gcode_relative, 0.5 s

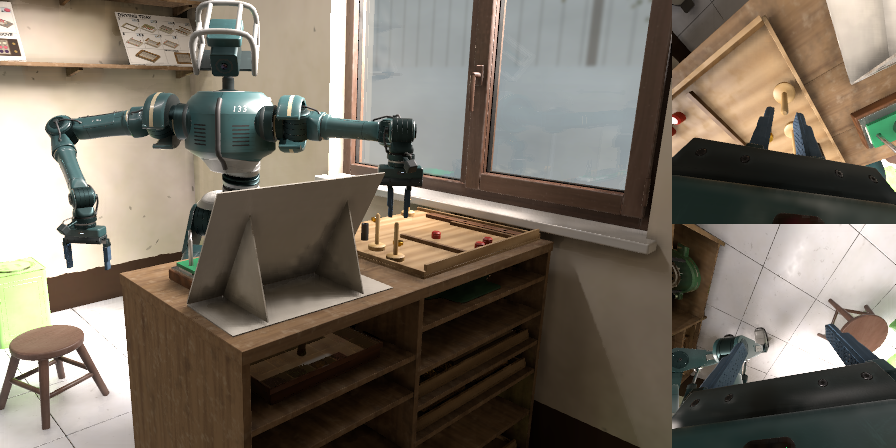R 281 -380 683, 0 0 -100, 0 -100 0, 110. L 419 551 917, 0 0 -100, 5 -100 0, 28. Base. Camera 1850 527 1244, -96 -9 -25, -10 99 2

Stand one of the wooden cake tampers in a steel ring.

T2 G91 G1 X-2.0 Y-0.8 Z-28.6 A0.0 B0.0 C0.0 S30.3
